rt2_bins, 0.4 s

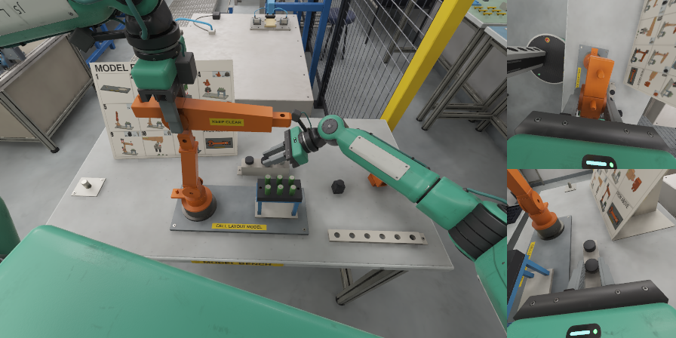R 593 120 68, -21 79 -57, 97 26 0, 26. L 413 251 340, 0 1 -100, 97 26 0, 40. Base. Head 17 52. Camera 128 23 623, 59 18 -79, 29 -96 0

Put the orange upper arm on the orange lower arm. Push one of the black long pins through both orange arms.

0 128 128 128 128 128 128 255 128 128 125 128 128 128 186 128 128 128 128 128
